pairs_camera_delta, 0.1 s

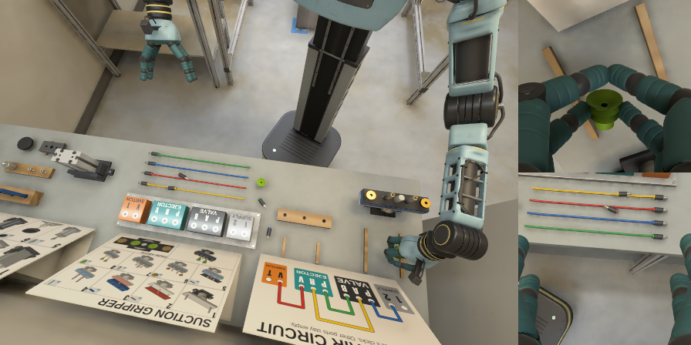R -256 -275 660, -2 88 47, -100 -5 6, 112, tips 19 -66 131, 19 66 131, -19 66 131, -19 -66 131. L 399 247 675, -7 48 87, -84 -50 22, 0, tips 19 9 127, 19 -4 125, -19 -18 130, -19 18 130. Base. Camera 803, -4 -34 -94

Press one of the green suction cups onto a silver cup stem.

R: position x=+0 y=+0 z=+0 rotation rx=-0.1 ry=+0.0 rz=+0.0 thumb thumb_x=+0 thumb_y=+0 thumb_z=+0 index index_x=+0 index_y=+0 index_z=+0 middle middle_x=+0 middle_y=+0 middle_z=+0 ring ring_x=+0 ring_y=+0 ring_z=+0 | L: position x=+5 y=-29 z=-20 rotation rx=-10.3 ry=-6.3 rz=+4.3 thumb thumb_x=+0 thumb_y=-3 thumb_z=-2 index index_x=+0 index_y=+4 index_z=-2 middle middle_x=+0 middle_y=+21 middle_z=-9 ring ring_x=+0 ring_y=-21 ring_z=-9 | base forward=+0 left=+0 turn_left=+0.0
